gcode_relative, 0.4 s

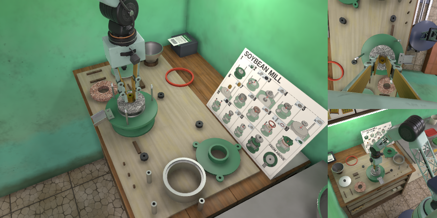R 668 250 166, 0 0 -100, -100 1 0, 27. Base. Camera 463 -462 835, 31 62 -72, 90 -44 0

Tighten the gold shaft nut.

G91 G1 X0.0 Y0.0 Z0.0 A0.1 B0.1 C0.0 S41.7
